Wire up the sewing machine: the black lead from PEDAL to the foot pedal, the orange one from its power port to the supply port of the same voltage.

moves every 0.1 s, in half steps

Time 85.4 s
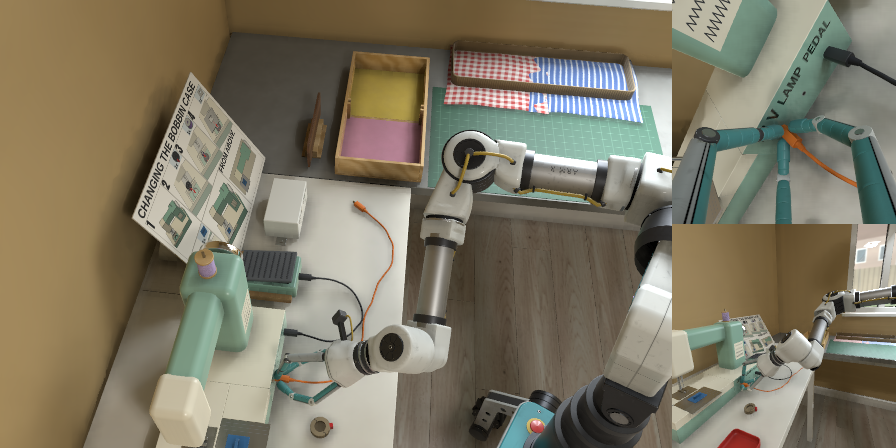C552 R476796384424565511564576490010t500493697i514505698m489506698e566718454

Rm499501500
Rt500498500
R501498499t500490501i504503500m495503500
R506494497t500484503i506505501m493504501
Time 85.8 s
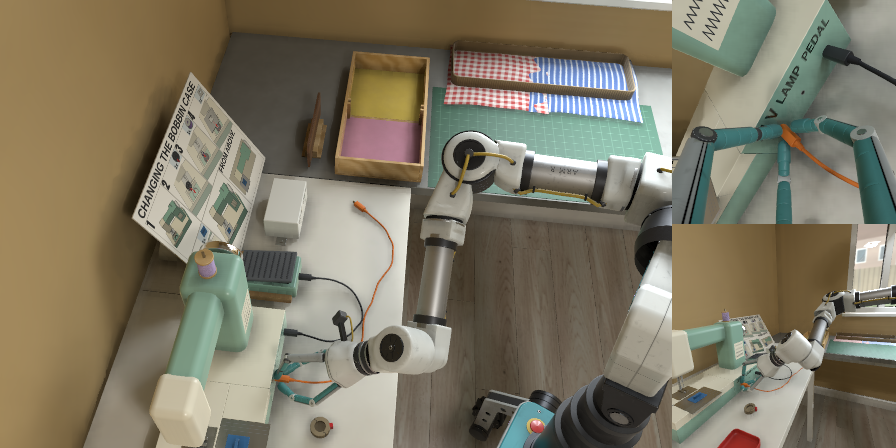C552 R476796384425565511564576490013t500491697i515507698m488507698e566718454

R513486496t500484503m495503501
R520476498t500478503i508505501m492504501
R526470498t500477503m493504501
R531462495t500479502i503502500
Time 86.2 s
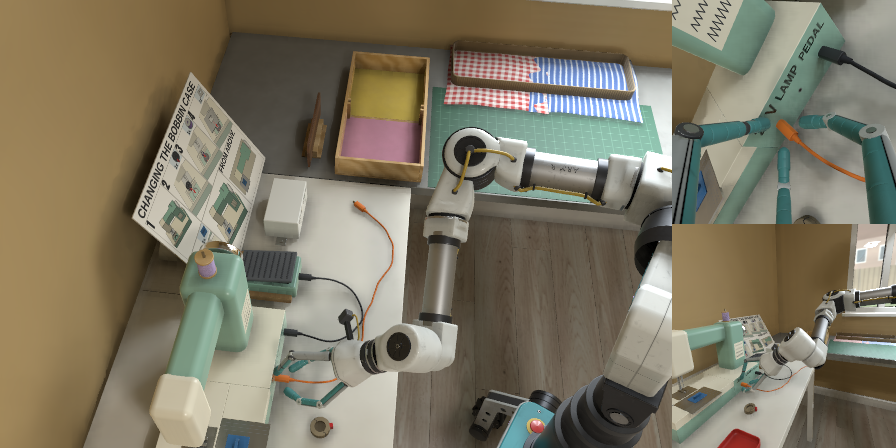C552 R480794384425565511564576490042t500472699i524514699m478513699e566717455

R528464495t500485502
Rt500497501m499501500
Rt500510500
Rt500512499
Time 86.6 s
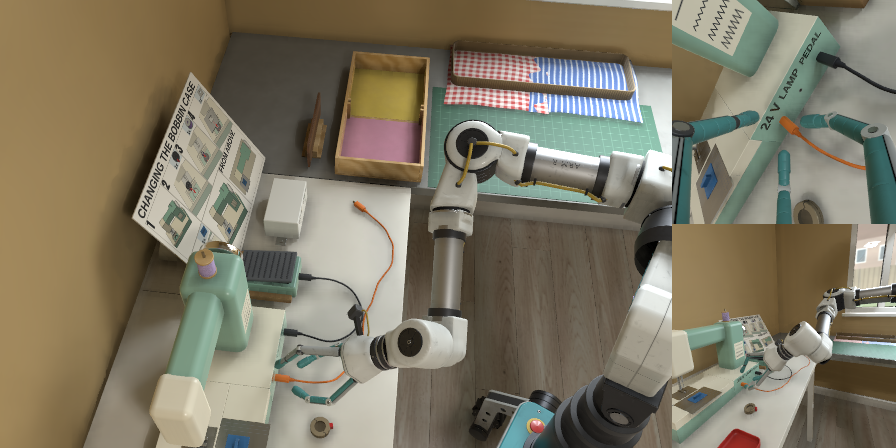C552 R483790384425565511564576490050t500463701i525514699m475514700e567714456

hold
hold
R511486520500502500500
R521476549
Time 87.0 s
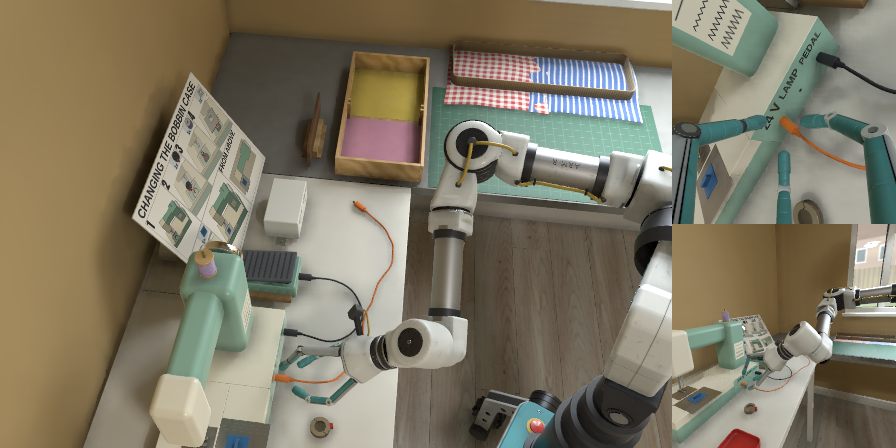C552 R484789384425565511564576490045t500471700i525514699m475515700e567714457

R534470583500504500500
R545470606500506500500
R555476619500508500500
R560480625500508500500e569472608
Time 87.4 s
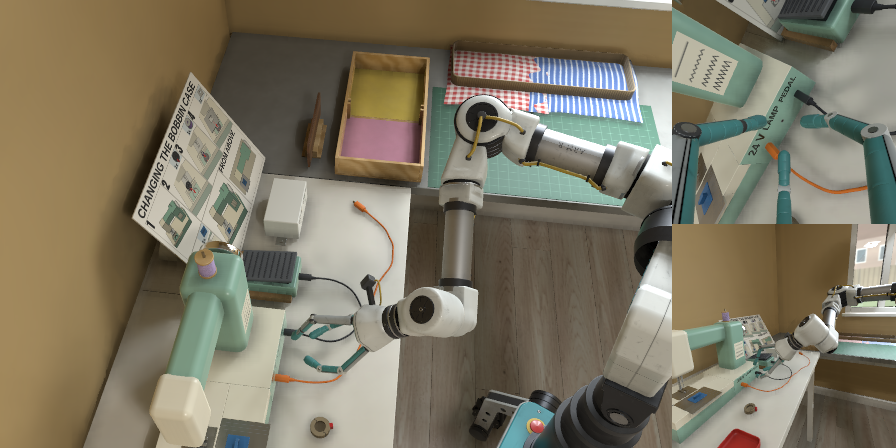C552 R490785400425565513564576488045t500471700i525514699m475515700e574710471

R560486625500506500500
R557490622500506500500
R557494622500508500500
R557494625
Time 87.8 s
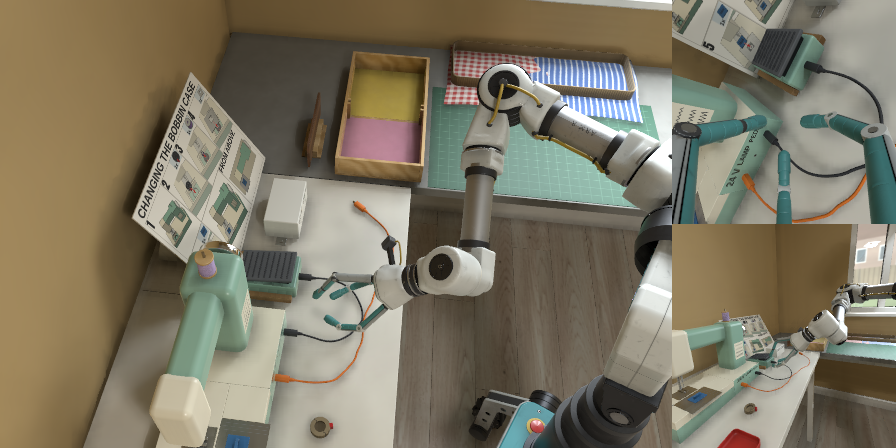C552 R500783421425565516563576485045t500471700i525514699m475515700e587707488

R554498625501508499500
R553502626501508499500
R552506625e612492575
R553508626500506500500e622502571
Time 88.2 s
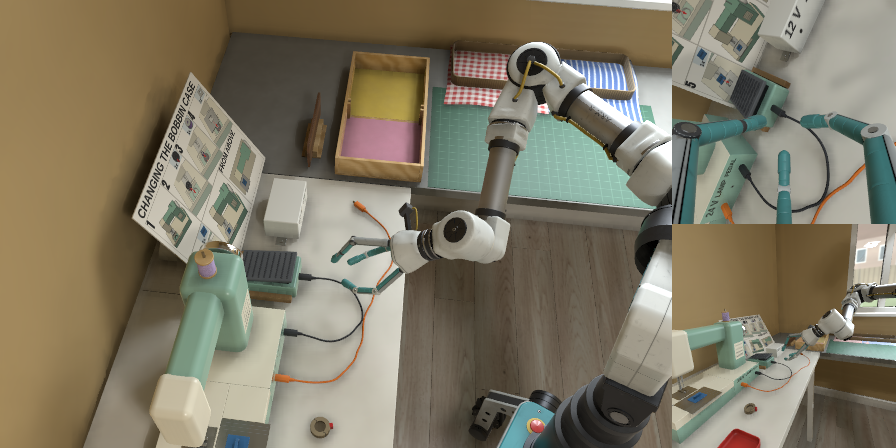C552 R510783442426565519563576483045t500471700i525514699m475515700e605705502

R552510627500506500500e634522569
R552514627500508500500e641536562
R550518626500508500500
R549518624501508501500e640538541
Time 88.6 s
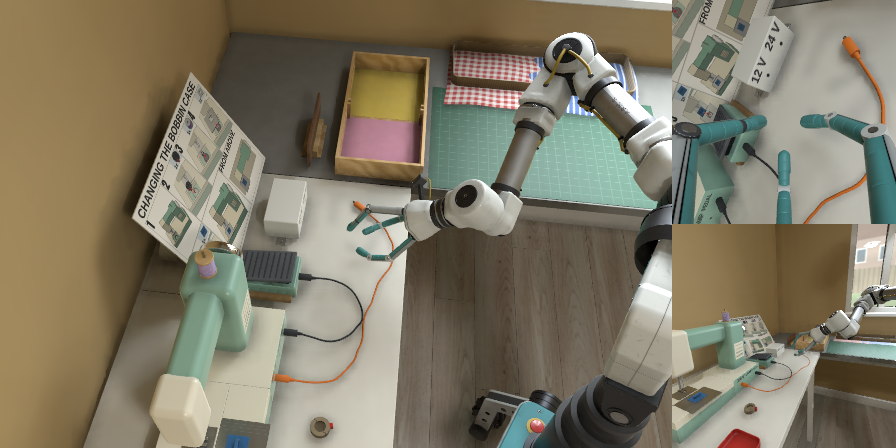C552 R518786464427565521562576480045t500471700i525514699m475515700e627709512

R549522622501506501500e635534529
R545526620501506501500
R537528606501506501500
R527530584
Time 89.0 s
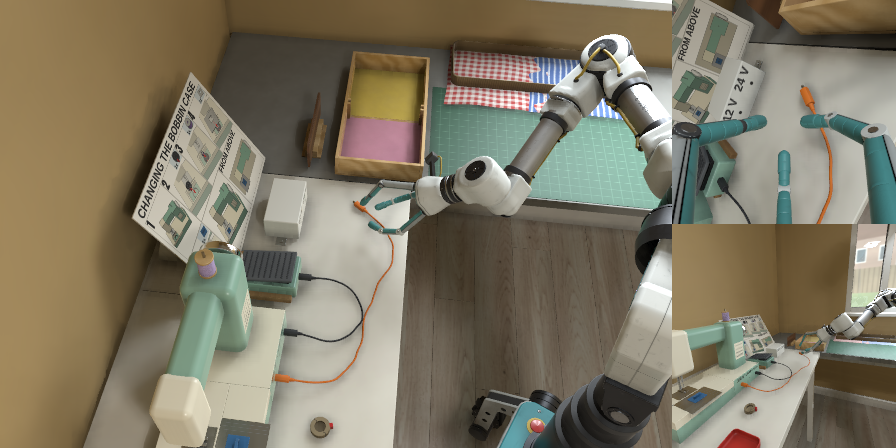C552 R526790484427564524561577478045t500471700i525514699m475515700e647714516

R517524558500504500500
R510518537
R507508519
R503502506
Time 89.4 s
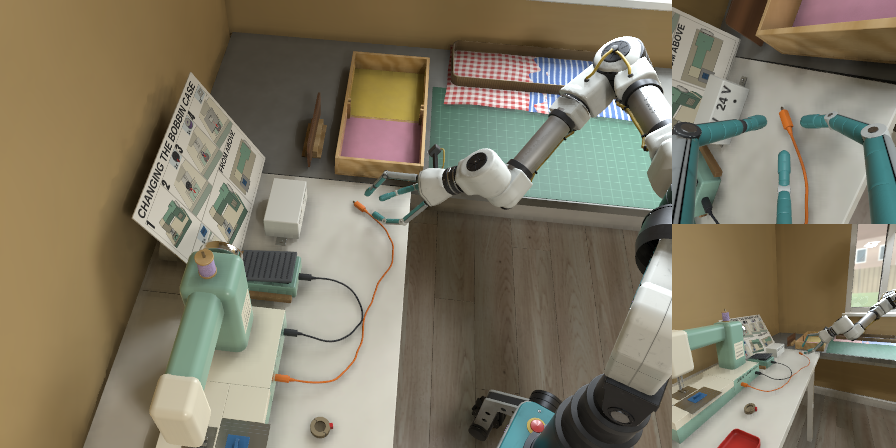C552 R529794493428564525560577477045t500471700i525514699m475515700e654715516

hold
hold
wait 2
R496498490500514500500t500505500i496498500m504498500
R491498484500528500500t500505499i495497499m506496498
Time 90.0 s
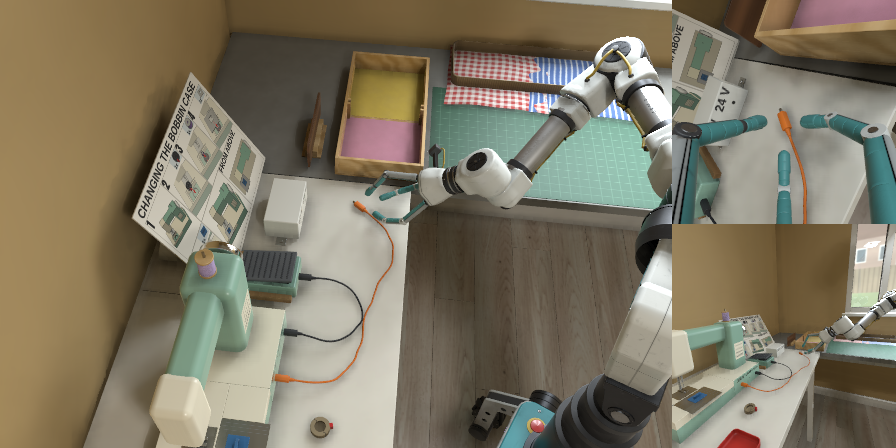C552 R529794493428564526560577476042t500472700i524514699m476514700e653715516

R485498478500540500500t500501500i499500500m502499500
R484496477501544499500t500502500i498499500m503498500
R485496478501546499500t500506498i493496498m507496498e399514480
R485498478503544500500t500504500i497498500m502499500e402514477
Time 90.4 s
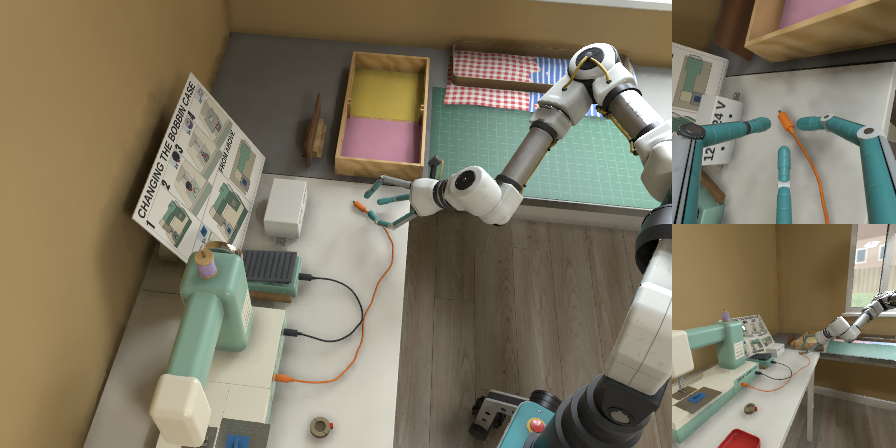C552 R527794491437565542553576463030t500478699i519511698m482510699e638718515

R485504490503532500500t500500501m501499500
R484512501t500503500i496498499m505497499
R478518518t500503501i497499501m503498501
R474524525t500504500i498499501m502499501
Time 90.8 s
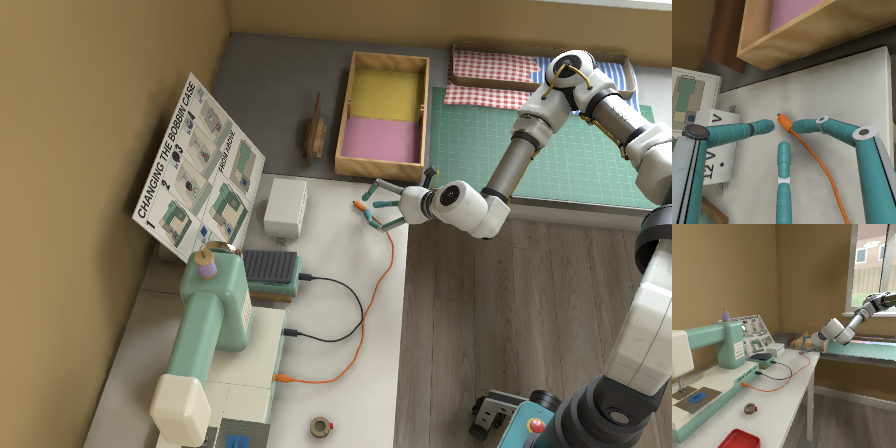C552 R524796492443564551547577457021t500481699i515509698m487508698e628720512

R472524523t500499500i502501501m498501501
R478524518t500505498i495497498m506497498
R487520510t500502500i498499500m501500500
R496516504t500501500i497498499m502499499
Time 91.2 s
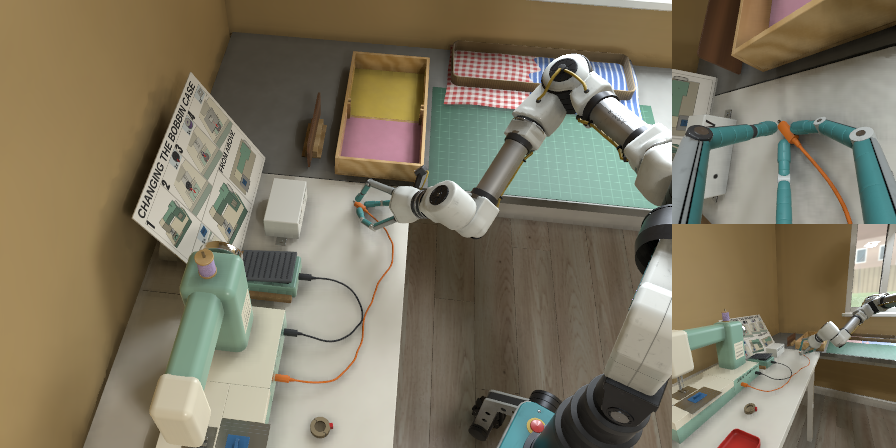C552 R520800495443564551547577457016t500485698i513507698m489506698e627722511

R500510500t500504499i493496498m507496498
Rt500509497i488494496m512493496
hold
Rt500503499
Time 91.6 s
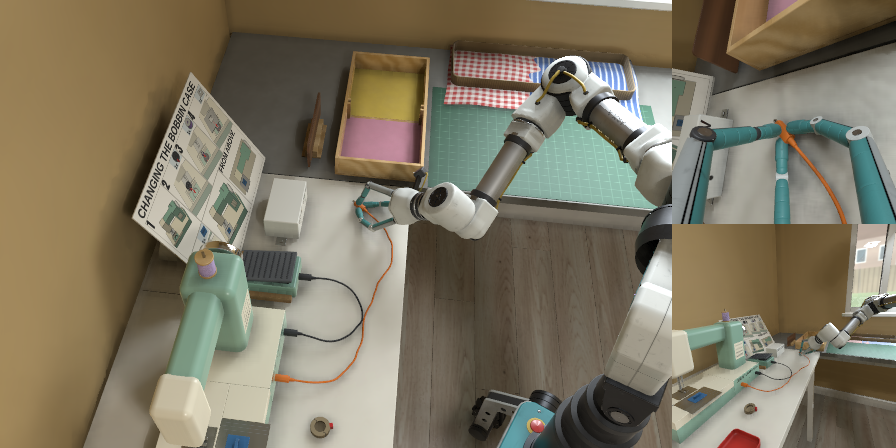C552 R520802496443564551547577457009t500490697i511503698m490503698e627723511

Rm511497496
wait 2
R499492499t500501500i491498497m509499497
R499486499i492499498
R496476501500494500500t500499500i493500498m508500498
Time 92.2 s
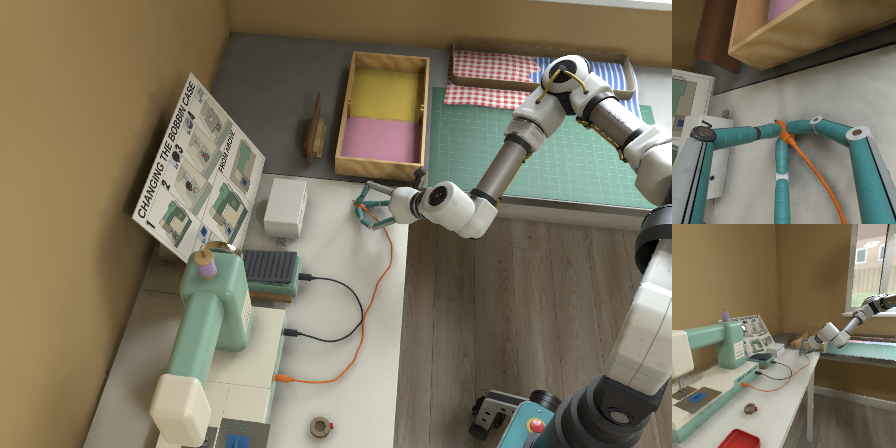C552 R520801496443564551548577457009t500490697i511504698m490503698e627722511

R490468501500486500500
R480466502499474499500m507500498
R469470502497464500500i494499498m506499498
R458478502497458500500
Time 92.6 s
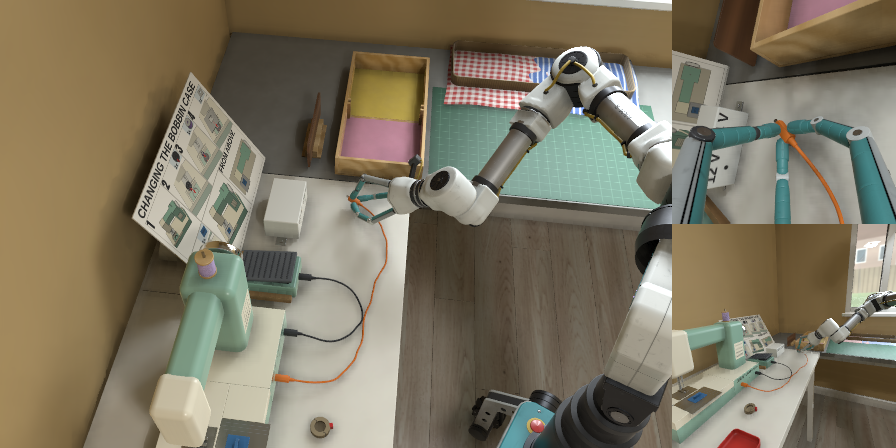C552 R516796496437565542554576463010t500489697i512504698m490504698e631718513

R453486503499456501500
R450490506500456503500
R450494506501456504500i495499498e515486505
R450498506501456504500
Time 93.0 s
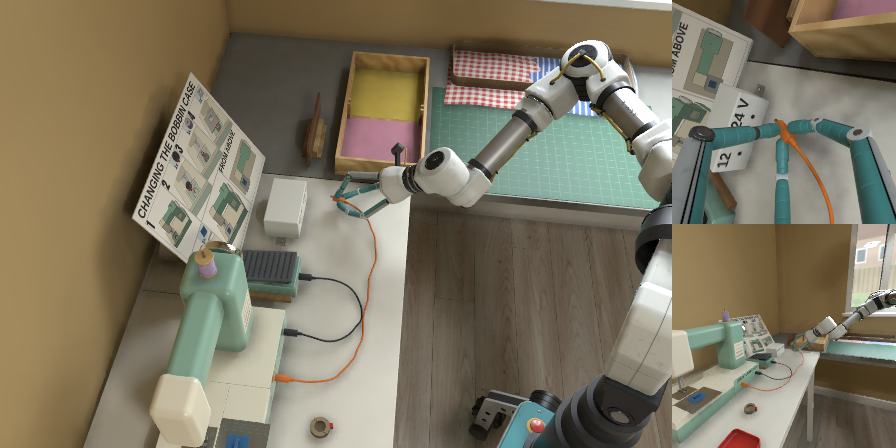C552 R507795496427564525560577478010t500489697i512504698m490504698e635715514

R450502506503458506500m505499498
R457506504501464507500
R467508503501470507500
R479506501501478504500
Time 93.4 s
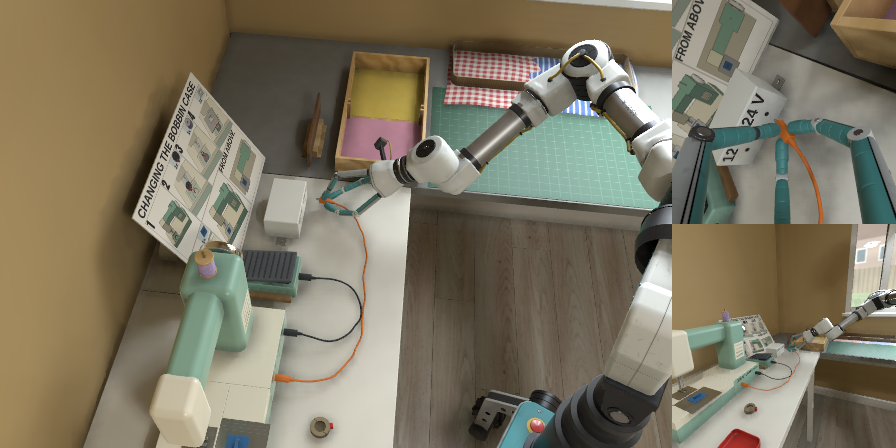C552 R500796496422562510561579491010t500489697i512504698m489503698e635715514

R487504501500484503500
hold
hold
hold
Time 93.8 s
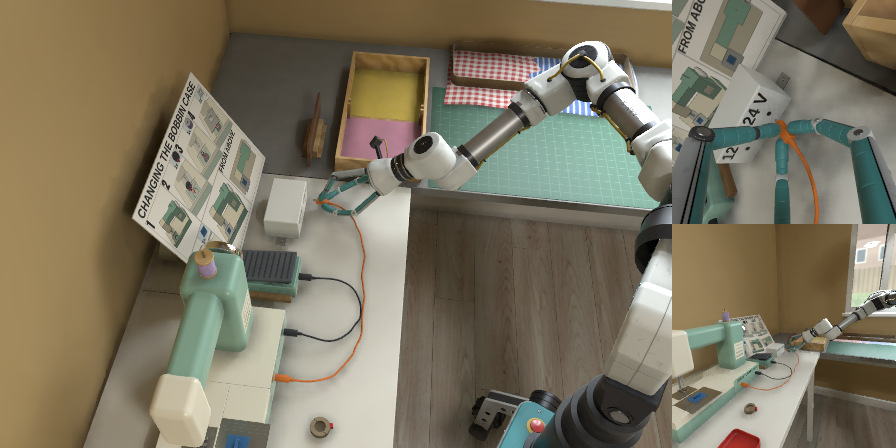C552 R498797496421561506561579494010t500489697i512504698m489503698e636716514

hold
hold
R489500500501494499500
R482500501500488497500
R477498502500486497500
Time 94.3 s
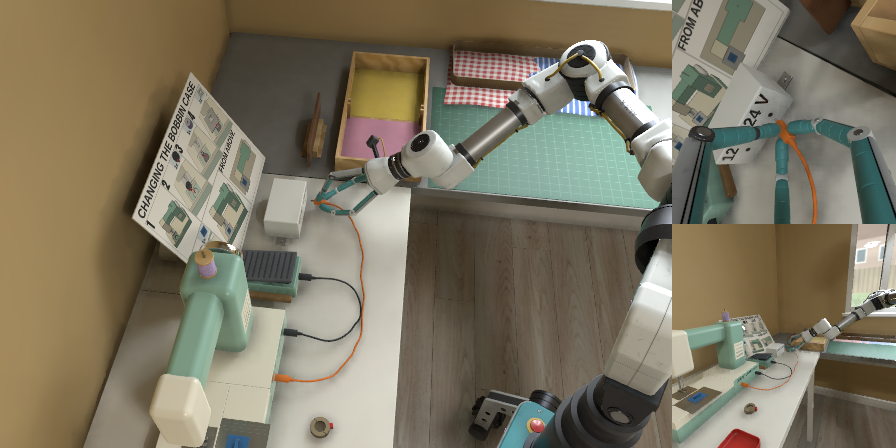C552 R496797496421562503561579496010t500489697i512504698m489503698e634715514

R482496501
R486496500
R489494500
R492496500
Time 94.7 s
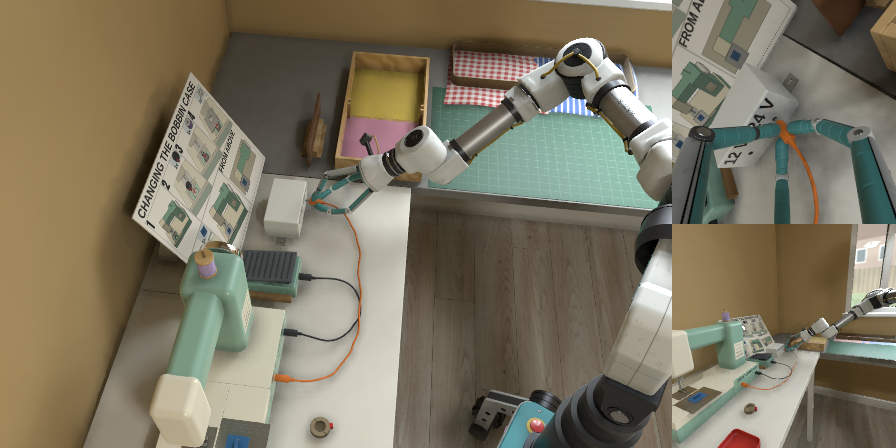C552 R494797497422562500562578498010t500489697i512504698m489503698e632714514

R493496498
R496498498
R496498498i495499499
hold
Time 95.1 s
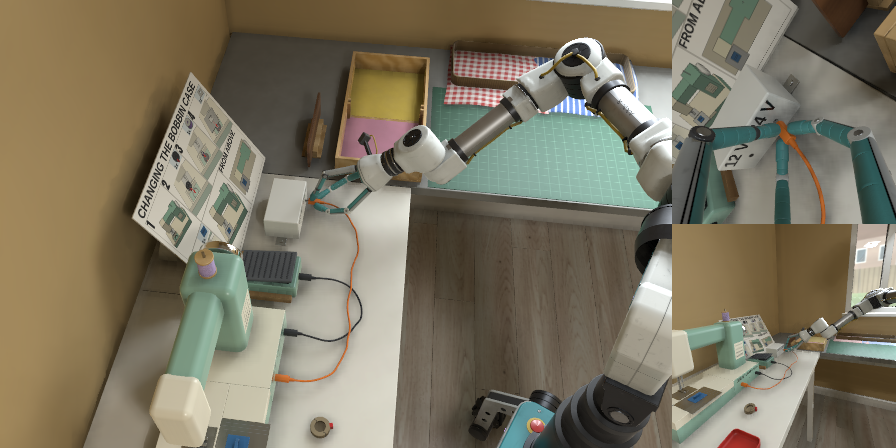C552 R493797497422562500562578498011t500489697i511505698m489504698e631713513

hold
hold
R496496496500506497500t500502500i493497498m508498498
R495494494500510494500t500507498i486493495m515494495
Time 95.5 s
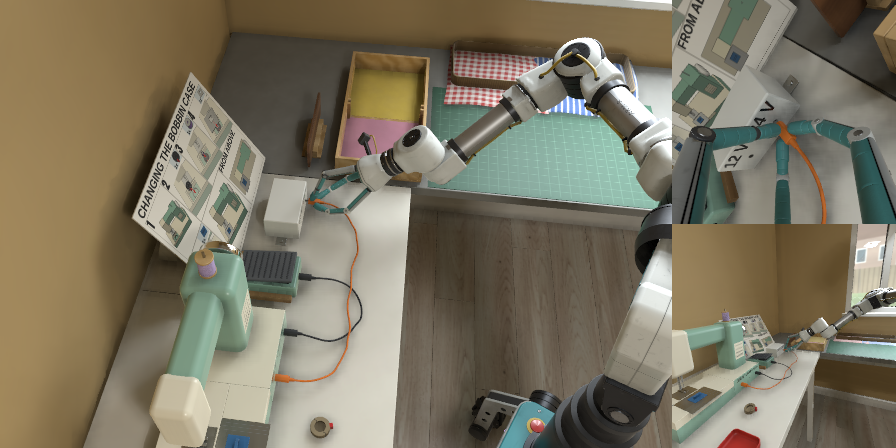C552 R493797497422562501562578498010t500489697i511505698m489504698e631713513

R492494494t500510496i482491492m519491492
R492496497i481491492m519491492
R492498500t500506498m519492492
R490498501m520492492
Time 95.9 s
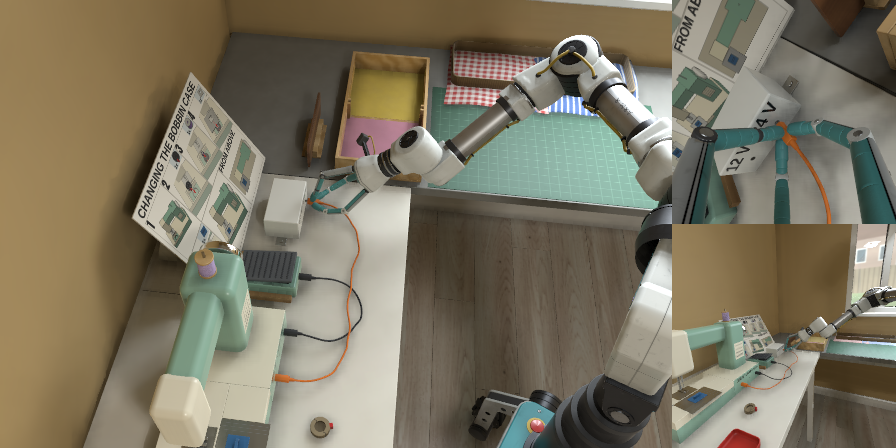C552 R493797497423564504564577495006t500494695i510505697m490503697e628711513

R490498501t500504499m520493492
R489498500i481490492m521494492
R487498501i482489492
R487496501
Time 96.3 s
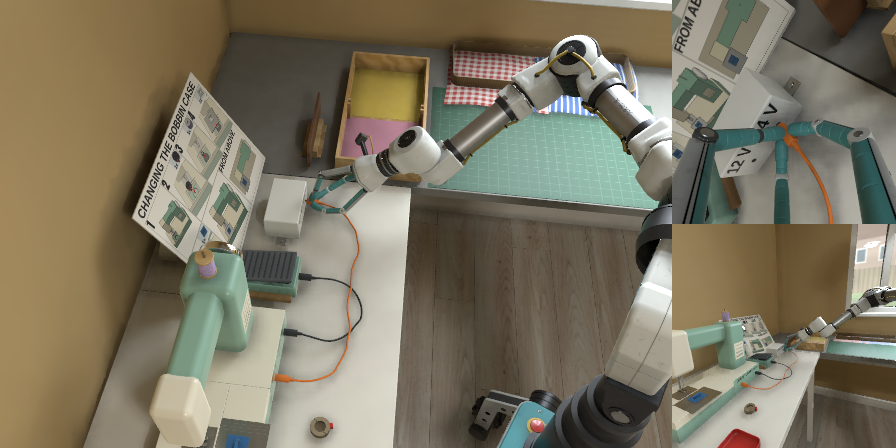C552 R491797497423564504564577495004t500496695i510504697m490502697e627711512

R486496502i481489492m521495492
R487498501t500501500i480491492m521495491
R484500501t500500501
R484500501i479492492m522494492
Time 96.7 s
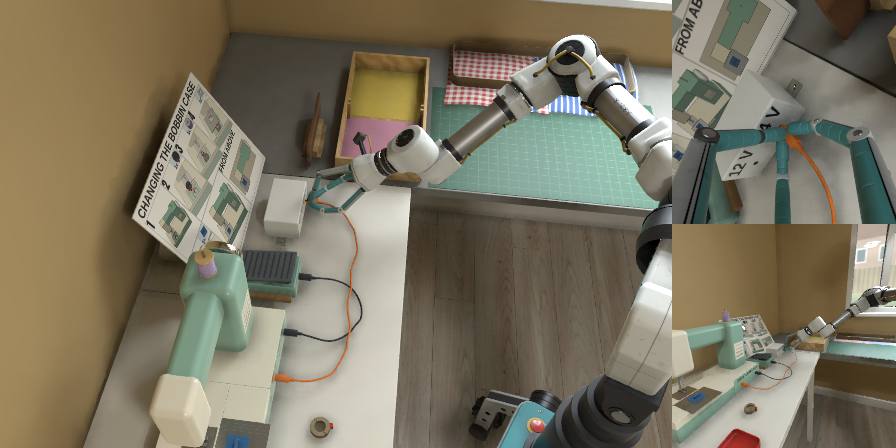C552 R490796497423564504564577495002t500496695i510502697m491502696e626710512

R486500500m522495492
Rt500503498i481496493m520497493
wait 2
Ri483493493m517493493
hold
R493502498t500501500i485495495m515494495
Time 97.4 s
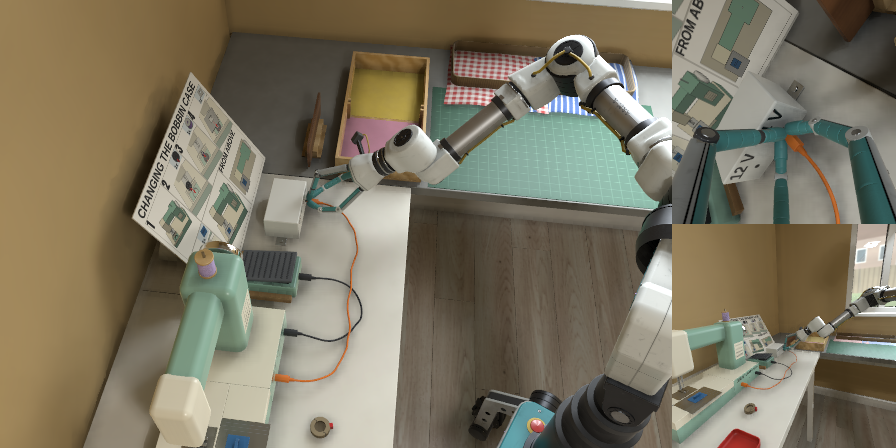C552 R490796497423564504564577495002t500497694i509502696m491501696e625710512

Rt500495503i493500499m507500499
R496500498t500485504i505507502m495507502
R500498497t500482504i510510503m490510503
R509492497t500484504i509509503m491510503
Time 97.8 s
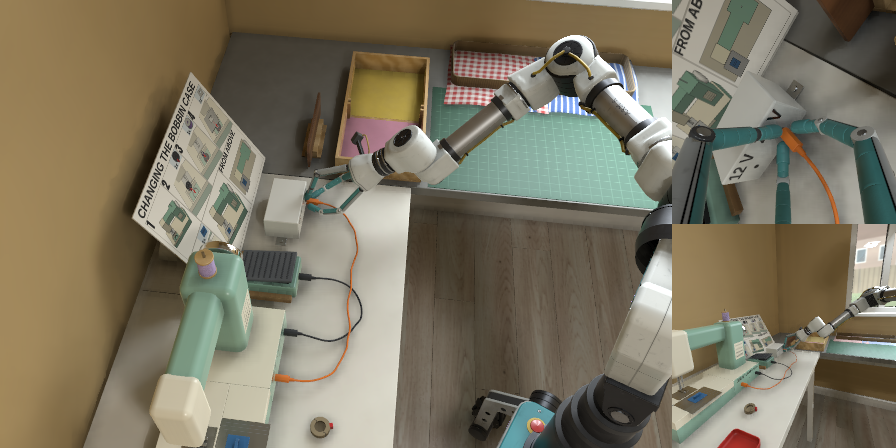C552 R490797497424564504564577495019t500490696i516510699m484509699e625710512

R514478495t500478505i509506502m490508502
R524466494t500473504i508504500m492505500
R534460495t500473504i505503500
R531464498t500478503
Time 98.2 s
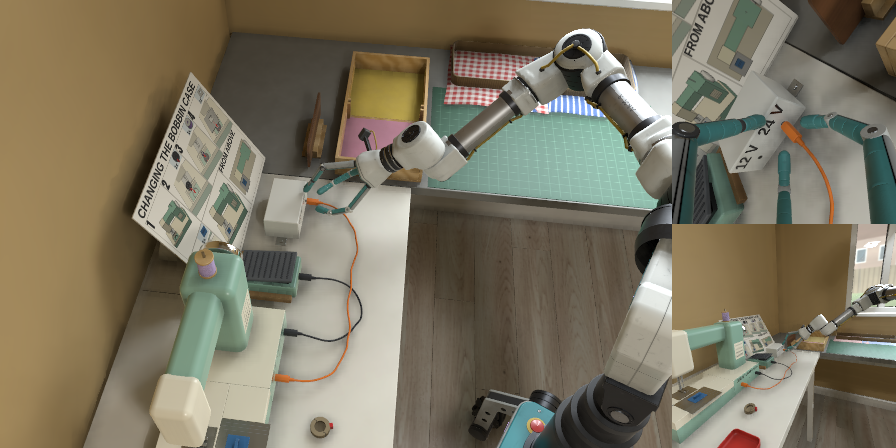C552 R494792497423564504564577495051t500463701i525514700m475515699e629708513

R520476498t500490501
R511490497t500508499
Rt500512499
Rt500509499
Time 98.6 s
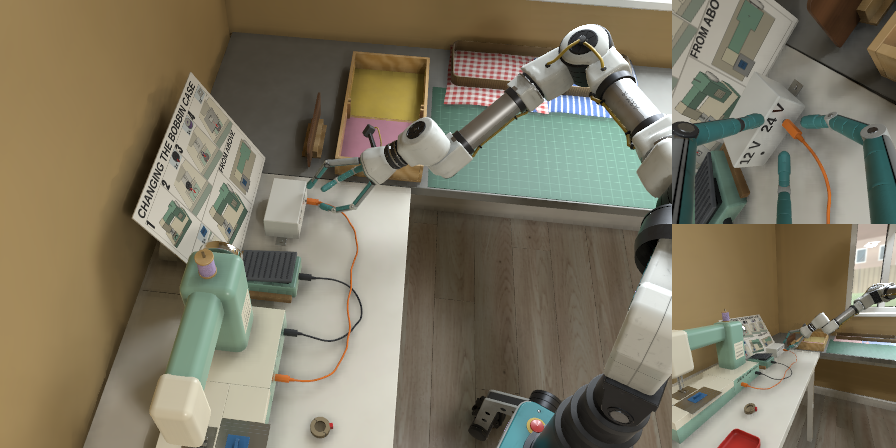C552 R496790497423564504564577495047t500469700i525515700m475515699e632706514

hold
R503500497500502500500t500503500i497498500m502498500
R503510494501508499500t500505500i496497500m504497500
R504522493501512499500t500505500i496497500m506496500
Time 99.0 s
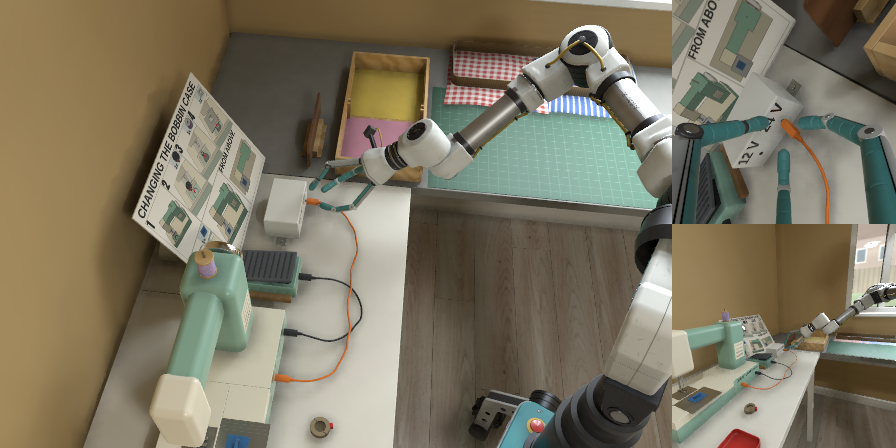C552 R496791497424564506564577494038t500474700i521512700m478513699e632706514

R495530491t500505500i495497500m504498500
R485530495t500505500i495498500m504498500
R477522499t500505500i495498500m504498500
R479516501500502500500t500504500m504498500
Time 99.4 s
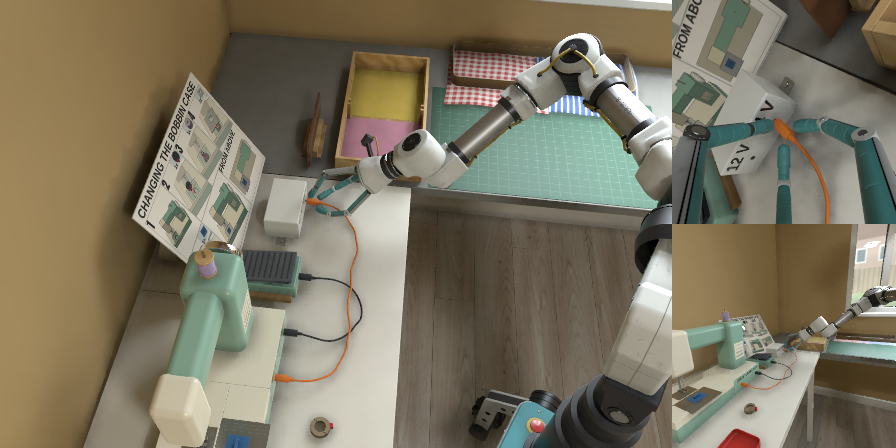C552 R494796497424565508564576492025t500481699i515509700m483510699e629710513

R486508500t500504499i495496499m505497499
Rt500501500i500499500m501499500
hold
Rt500501500i498499500m501499500
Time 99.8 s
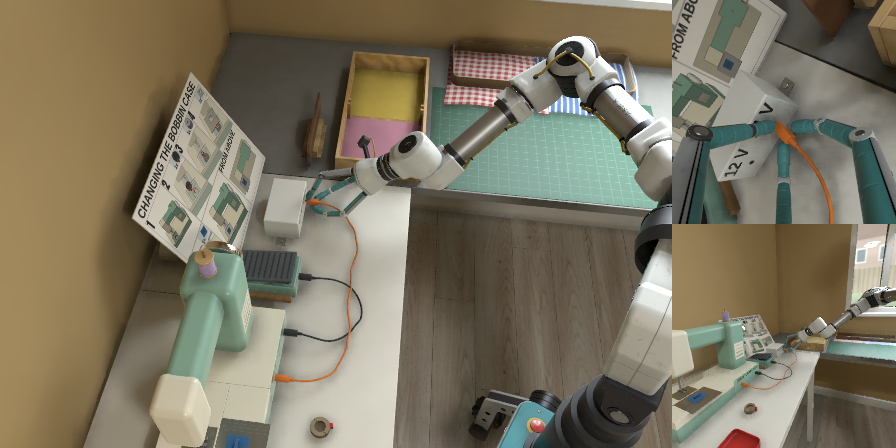C552 R492798497424565509564576491021t500483699i514508699m485508699e627711512

Rt500505500i496498500m504498500
Ri496498500
Rt500504500i497499500m504498500
Rt500502499i496498499m504498499
Rt500506497i490495496m509495496
R501498499t500510496i485492494m514493494
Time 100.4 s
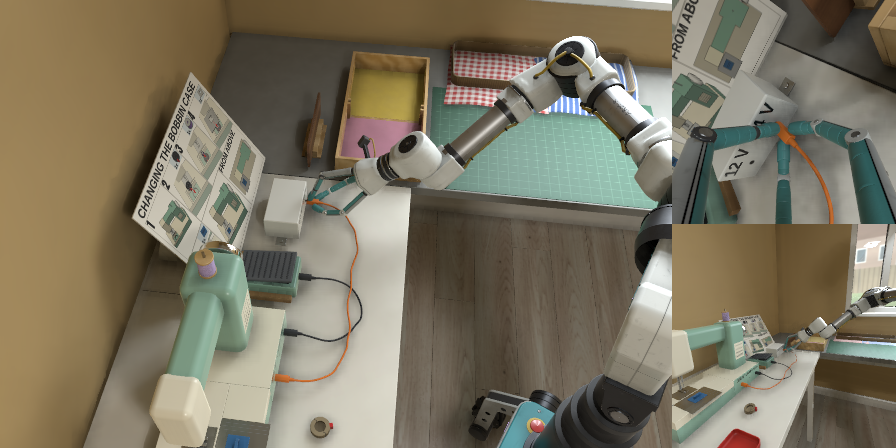C552 R492797497424565509564576492011t500489698i510506699m489506699e627711512

Rt500508497
hold
hold
R500496497502500496500t500511496i480490491m520491491
R499496499500500492500t500513496i478489490m522490490
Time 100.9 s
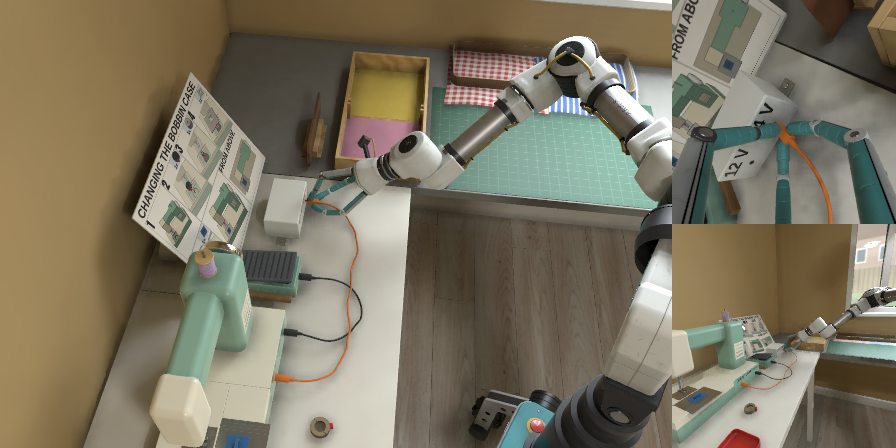C552 R493797497424565509564576492009t500490698i510505699m489505699e627711512

R496494498
R496496498
R494498500i477490489m522490490
R492498500t500511496i477489489m523490490
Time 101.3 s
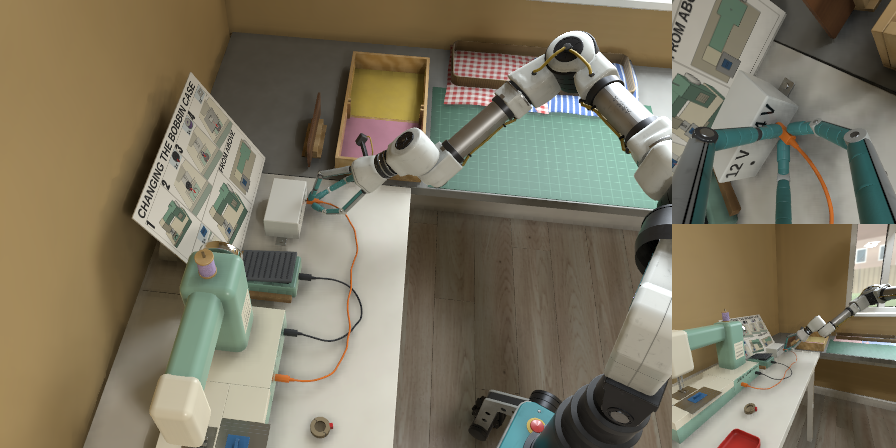C552 R492797497426567509566574491008t500491697i510505699m489505698e625708512

R489498500
R487498501
R484498501t500509497
R484498501
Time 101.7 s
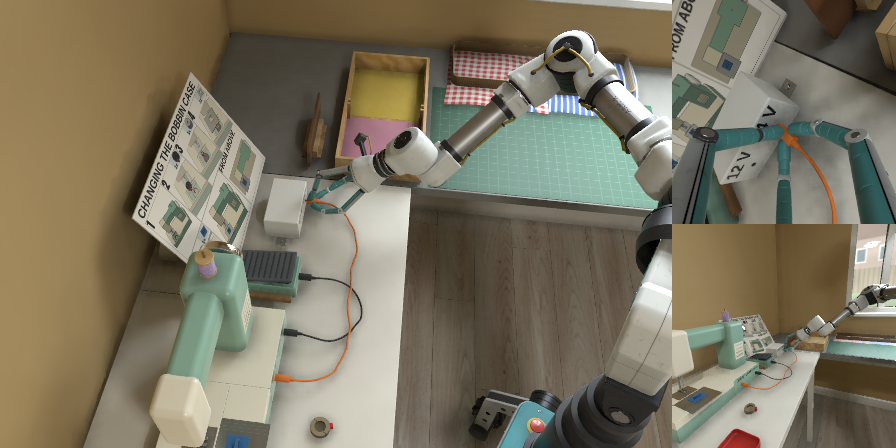C552 R492797497426567508567574491007t500494696i510506699m490506698e624707511

R484498501t500506499i476489489m523490490
R484498501
hold
Rt500504499i475491489m524491490
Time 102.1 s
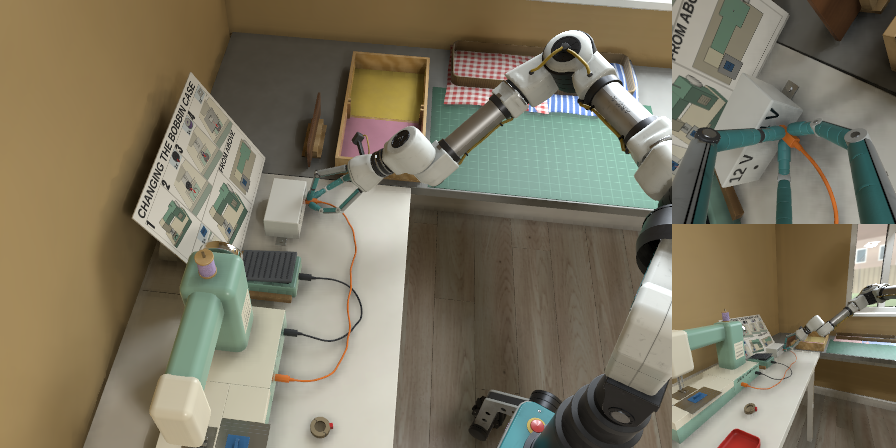C552 R490796497427567508567574491006t500495696i510505699m490506698e622707511

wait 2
R496500498
R500502497t500503500i475492489m524492490
R506502497
R510502496
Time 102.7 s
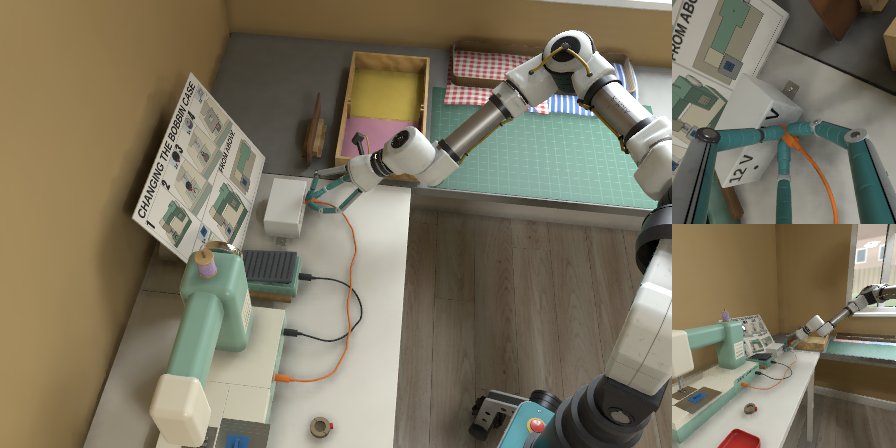C552 R490796497426567509567574491006t500494697i509505699m489506699e623707511

Ri474493488m526493489
Rt500504499i472493488m528493488
hold
Rt500504499i474494489m526494489
